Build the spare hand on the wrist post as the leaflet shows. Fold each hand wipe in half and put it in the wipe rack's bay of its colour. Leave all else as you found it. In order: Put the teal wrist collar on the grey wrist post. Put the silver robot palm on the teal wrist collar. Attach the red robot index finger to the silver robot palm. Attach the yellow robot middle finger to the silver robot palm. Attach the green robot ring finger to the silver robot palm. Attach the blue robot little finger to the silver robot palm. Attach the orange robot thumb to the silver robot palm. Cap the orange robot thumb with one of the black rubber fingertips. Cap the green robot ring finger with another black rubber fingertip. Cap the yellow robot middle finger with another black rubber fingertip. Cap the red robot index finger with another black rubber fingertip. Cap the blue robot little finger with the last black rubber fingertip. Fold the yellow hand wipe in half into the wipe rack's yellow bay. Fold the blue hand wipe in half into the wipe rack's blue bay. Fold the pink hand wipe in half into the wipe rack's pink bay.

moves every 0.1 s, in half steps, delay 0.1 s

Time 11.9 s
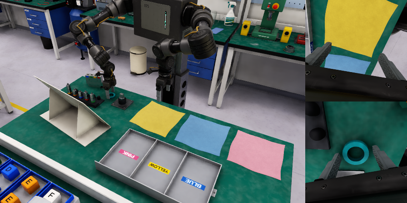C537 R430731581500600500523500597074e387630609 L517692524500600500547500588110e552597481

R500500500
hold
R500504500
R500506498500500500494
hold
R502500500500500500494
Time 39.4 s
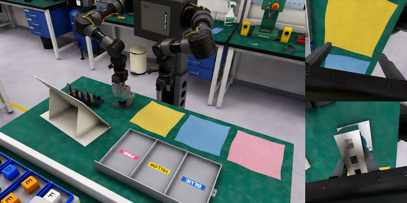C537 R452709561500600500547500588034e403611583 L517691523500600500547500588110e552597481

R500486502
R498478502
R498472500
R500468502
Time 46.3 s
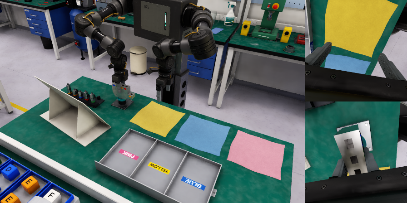C537 R452709561500600500547500588034e403612583 L517691523500600500547500588110e552597481

hold
hold
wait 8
R500502502500500500515
R500504502500500500512
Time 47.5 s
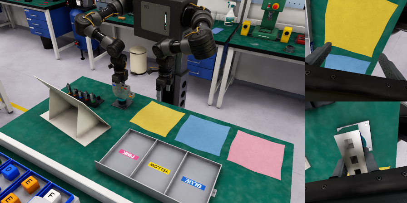C537 R452709561500600500547500588038e403612583 L517691523500600500547500588110e552597481

hold
R500500500
R500498500
R500488500
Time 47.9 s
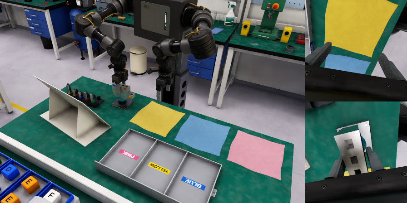C537 R452709561500600500547500588046e403612583 L517692524500600500547500588110e552597481

R500476500
R500458500
R500446500
R500448500
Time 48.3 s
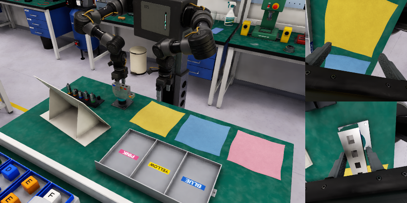C537 R452701561500600500547500588046e402606583 L517692524500600500547500588110e552597481

R500460500
R500478500
hold
hold
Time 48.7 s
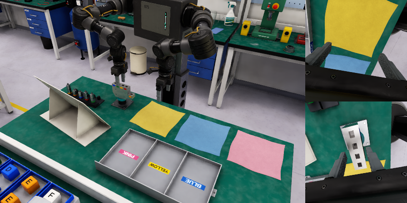C537 R452696561500600500547500588046e402602583 L517692524500600500547500588110e552597481

R500500500500500500460
R500500500500500500460
R500500500500500500460
R500500500500500500462
hold
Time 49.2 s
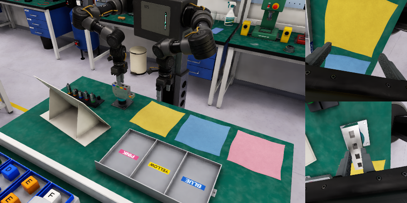C537 R452696561500600500547500588009e402602583 L517691524500600500547500588110e552597481

hold
hold
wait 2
R500504502
R500506502
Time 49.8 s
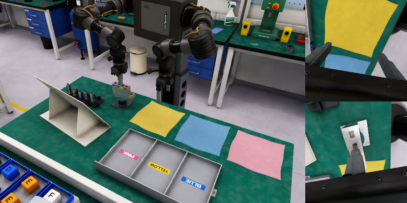C537 R452696561500600500547500588000e402602583 L517691524500600500547500588110e552597481

R500508500
R500506500
R502506502
R502508502
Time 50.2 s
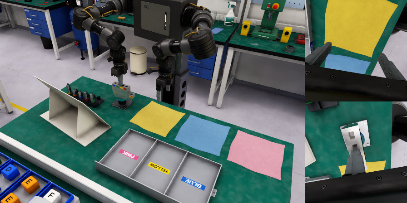C537 R452697561500600500547500588000e402604583 L517692524500600500547500588110e552597481

R500508500
R500500500
hold
hold
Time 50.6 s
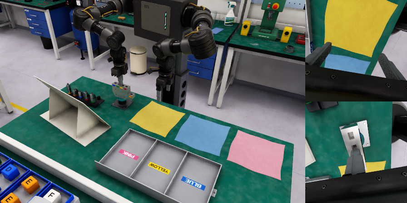C537 R452698561500600500547500588000e402604583 L517692524500600500547500588110e552597481

hold
hold
hold
hold
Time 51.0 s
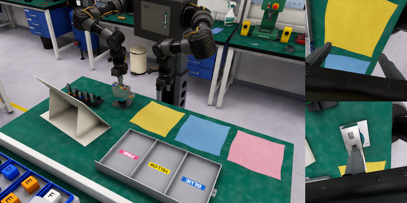C537 R452698561500600500547500588000e402604583 L517691524500600500547500588110e552597481

R500504500
R500510500
R500516500
R500522500
R500526500
R500530500
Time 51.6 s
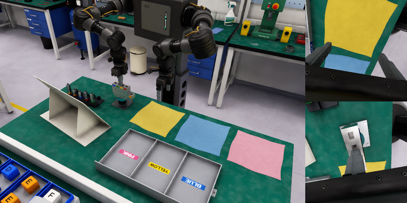C537 R452698561500600500547500588000e402604583 L517691524500600500547500588110e552597481

R500532500
hold
hold
R500534500
hold
hold
R500532500
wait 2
R498506498
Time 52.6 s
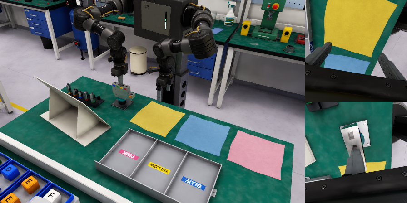C537 R452698561500600500547500588000e402604583 L517691524500600500547500588110e552597481

R500510500
R500502500e502494498
R502494502500500500540e503482496
R502492500500500500540e503484496
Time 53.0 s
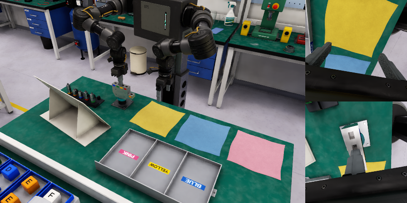C537 R452697561500600500547500588000e402602583 L517691523500600500547500588110e552597481

R502494500500500500540
R500498500500500500531
hold
hold
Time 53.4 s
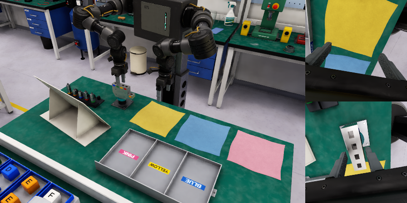C537 R452697561500600501547499588046e402601582 L517691523500600500547500588110e552597481

R500502500
R500512500
R500524500
R500528500
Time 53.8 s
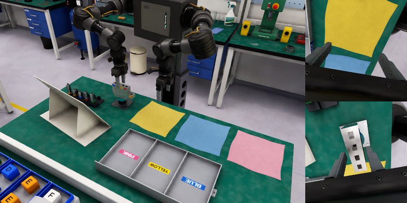C537 R452699561500600501547499588046e403604582 L517691524500600500547500588110e552597481

R500526500
R500518500
hold
hold
